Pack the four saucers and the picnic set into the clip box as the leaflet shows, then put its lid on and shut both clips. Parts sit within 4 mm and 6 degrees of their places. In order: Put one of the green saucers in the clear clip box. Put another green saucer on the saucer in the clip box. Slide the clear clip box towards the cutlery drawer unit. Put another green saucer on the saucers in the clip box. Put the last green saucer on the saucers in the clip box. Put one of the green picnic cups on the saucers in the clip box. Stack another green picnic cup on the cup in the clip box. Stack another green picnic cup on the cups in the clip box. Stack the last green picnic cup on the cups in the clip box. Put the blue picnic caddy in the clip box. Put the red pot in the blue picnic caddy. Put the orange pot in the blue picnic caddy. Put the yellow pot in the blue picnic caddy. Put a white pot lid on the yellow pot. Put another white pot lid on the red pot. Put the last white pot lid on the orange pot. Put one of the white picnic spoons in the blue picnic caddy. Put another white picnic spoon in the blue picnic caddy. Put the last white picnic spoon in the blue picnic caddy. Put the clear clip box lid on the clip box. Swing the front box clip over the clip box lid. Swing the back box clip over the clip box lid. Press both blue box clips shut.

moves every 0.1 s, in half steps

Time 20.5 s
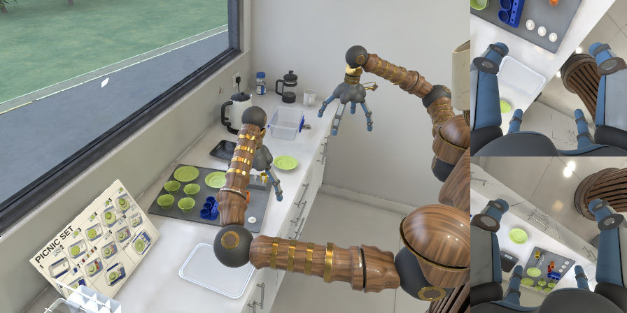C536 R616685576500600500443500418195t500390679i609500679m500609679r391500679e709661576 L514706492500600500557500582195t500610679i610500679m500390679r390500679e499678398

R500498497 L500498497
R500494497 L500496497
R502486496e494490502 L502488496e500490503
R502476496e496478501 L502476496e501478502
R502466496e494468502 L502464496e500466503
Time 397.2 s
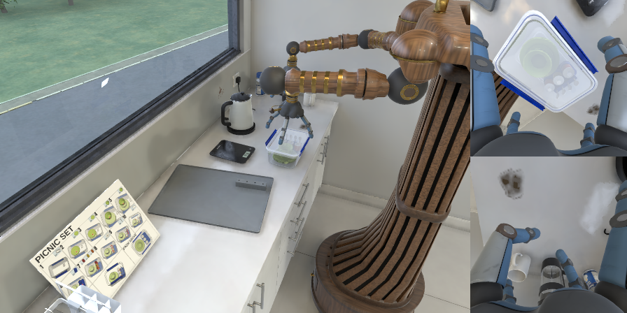C536 R584735756501600498445502584053t500463679i646500658m500536679r354500657e684645734 L568737641500600500410500543195t500624671i642500661m500380674r354500657e536628549

Lm500492495
hold
hold
Lm500498499
hold
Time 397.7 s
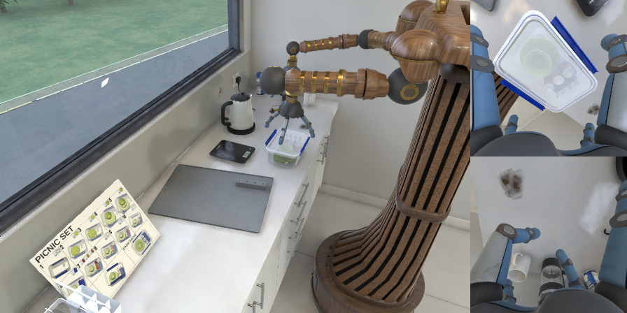C536 R584735756501600498445502584053t500463679i646500658m500536679r354500657e684645734 L568737641500600500410500543195t500626669i642500661m500374670r354500657e536628549

hold
L502510496
L502522496t500499501
L502528499
L500528500
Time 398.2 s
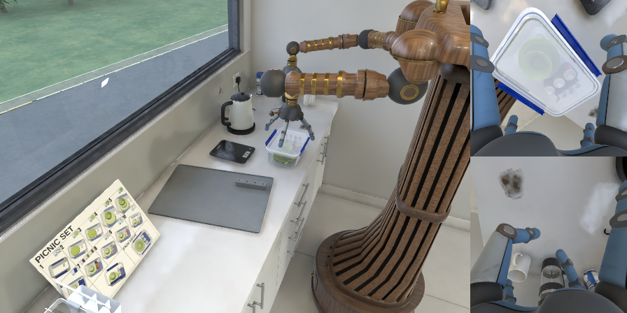C536 R584735756501600498445502584053t500463679i646500658m500536679r354500657e684645734 L568742641501600500410501543195t500625670i642500661m500373670r354500657e536630550

L503530497t500501499
L502530496t500501499
L500524497
L502516496
L503506497
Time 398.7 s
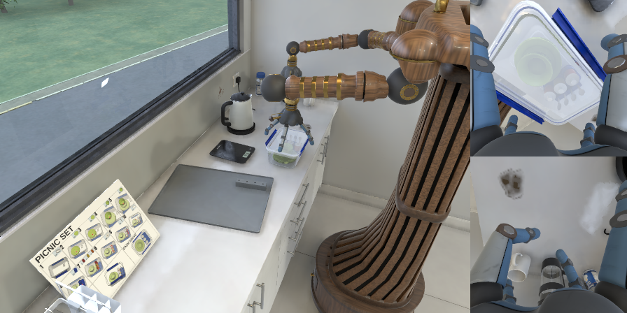C536 R584735756501600498445502584053t500463679i646500658m500536679r354500657e684645734 L568749641501600500410501543195t500626669i642500661m500373670r354500657e537636550

hold
L500498497t500499500
Le502496509
hold
Lt500499501
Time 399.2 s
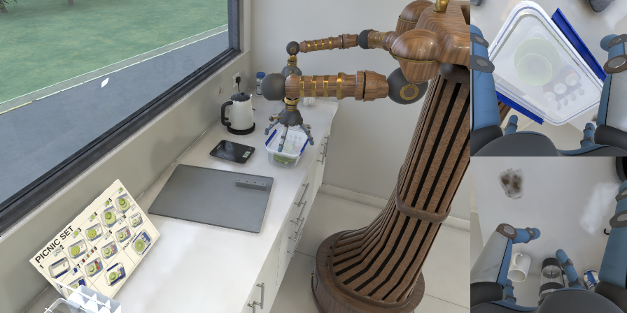C536 R584735756501600498445502584053t500463679i646500658m500536679r354500657e684645734 L568749641500600500410500543195t500625669i642500661m500373670r354500657e537635551

Lt500482509i504500497m500521509
Lt500476509m500526509
Lt500479508m500520508
Lt500492504i500500499m500514505r502500502
Lt500486505i495500504m500525507r505500505
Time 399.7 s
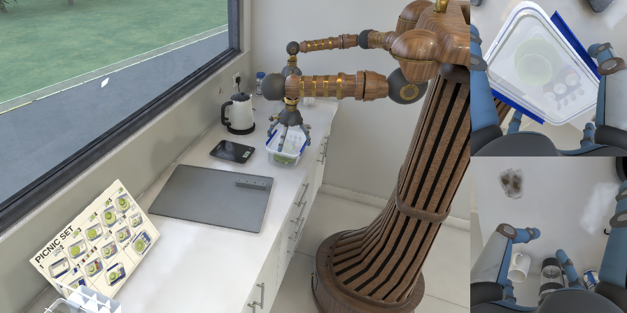C536 R584735756501600498445502584053t500463679i646500658m500536679r354500657e684645734 L568749641500600500410500543195t500608679i644500659m500391678r354500658e537635551

L503500497t500477506i492500506m500539508r507500506
Lt500476505i492500506r508500507
Lt500478503i492500506m500533504r508500506
Li492500505r508500506
Li492500505r508500506
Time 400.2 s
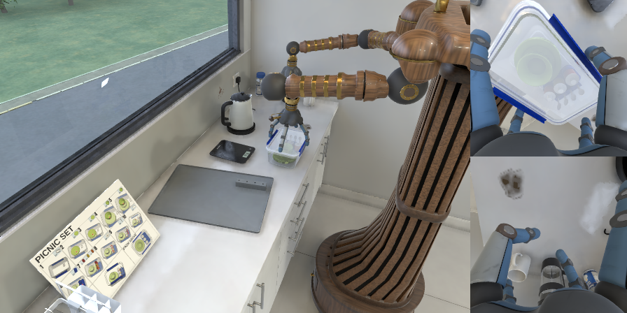C536 R584735756501600498445502584053t500463679i646500658m500536679r354500657e684645734 L568749641500600500410500543184t500602680i632500667m500399680r366500668e537634551

Li492500505r508500505
Li492500505
Li493500504r503500502
Li493500504r505500503
Li493500504
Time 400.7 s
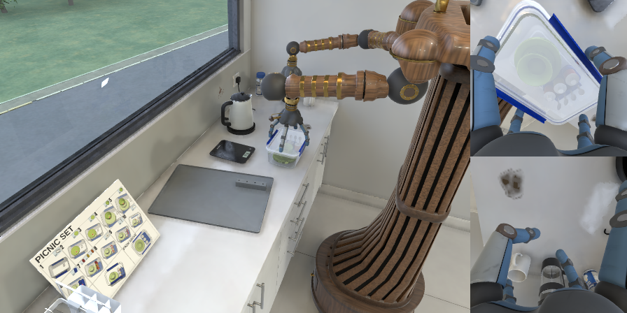C536 R584735756501600498445502584053t500463679i646500658m500536679r354500657e684645734 L568749641500600500410500543183t500602680i622500674m500399680r375500673e537634551

Li494500503m499533504r502500501
Li495500503r501500500
Lt500484504i497500501m500524504r501500500
Lt500495502i499500500m500508502r501500500
Lt500501500i501500499m500499500
Lt500501500m500499500r499500500
Lt500501500m500499500
Lt500501501m500498501
hold
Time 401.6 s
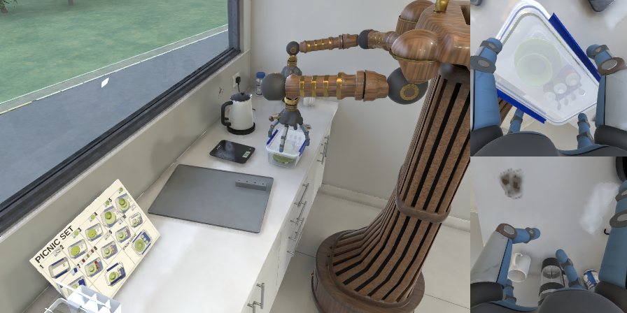C536 R584735756501600498445502584053t500463679i646500658m500536679r354500657e684645734 L568749641500600500410500543190t500605680i619500675m500396680r376500674e537635551

hold
L502498496
L500488497
L500474497
L500460497501500502500t500501499i505500498m500499499r496500498
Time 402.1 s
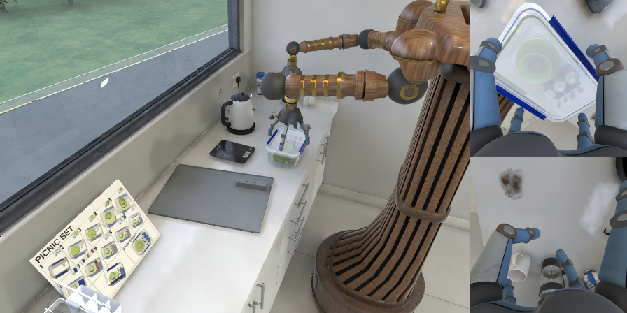C536 R584735756501600498445502584053t500463679i646500658m500536679r354500657e684645734 L568745641500600500410500543191t500606680i620500675m500395681r376500674e537633550

L502450496t500502499i512500493m500497499r488500492
L500434497t500503499i515500491m500496499r484500489e496462498
L502422499i515500490m500496498e496452498
L500422500t500502499i512500492m500498499r491500493
L502434496i509500494
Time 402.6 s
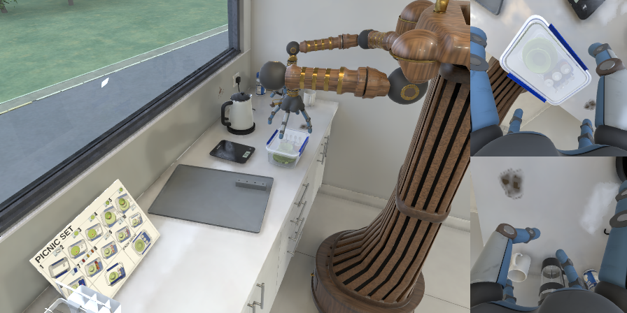C536 R584735756501600498445502584053t500463679i646500658m500536679r354500657e684645734 L568727641499600501410499543195t500609679i640500663m500391679r361500664e535622548

L502452496i507500494r495500496
L502470496i504500496r495500496
L502486499i502500498r495500496
L502496499i503500497r496500496
Li503500497
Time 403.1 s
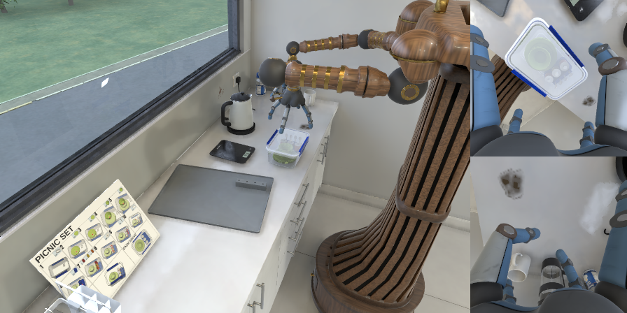C536 R584735756501600498445502584053t500463679i646500658m500536679r354500657e684645734 L568722641500600500410500543195t500610679i642500662m500391679r356500659e535619547

Li505500496
Li503500497
hold
Li505500496
Li503500497
hold
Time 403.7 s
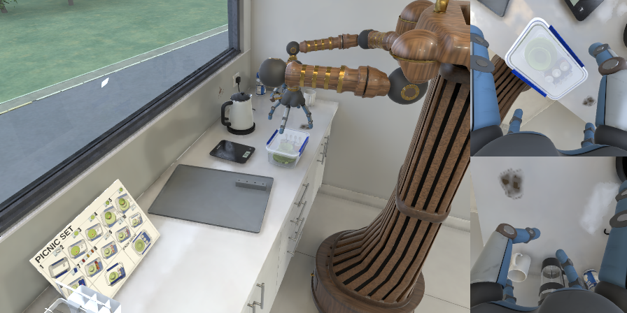C536 R584735756501600498445502584053t500463679i646500658m500536679r354500657e684645734 L568722641500600500410500543195t500610679i642500661m500391679r354500657e535619547

Li505500496
Li503500497
hold
Li505500496
Li505500496
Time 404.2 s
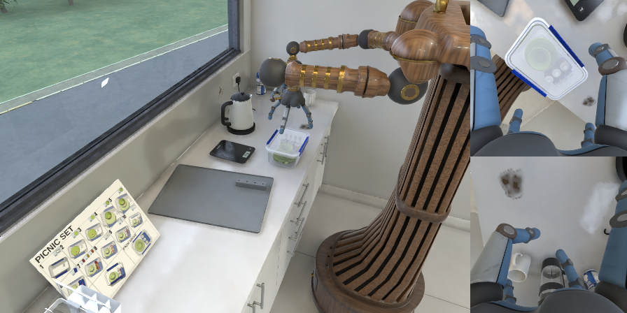C536 R584735756501600498445502584053t500463679i646500658m500536679r354500657e684645734 L568722641500600500410500543195t500610679i640500663m500391679r354500657e535619547

hold
Li504500496
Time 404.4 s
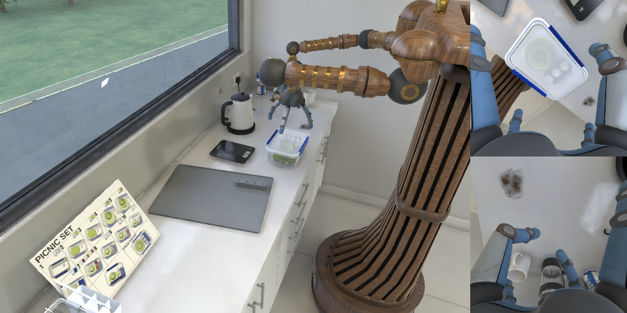C536 R584735756501600498445502584053t500463679i646500658m500536679r354500657e684645734 L568722641500600500410500543195t500610679i644500659m500391679r354500657e535619547

Li502500498
done
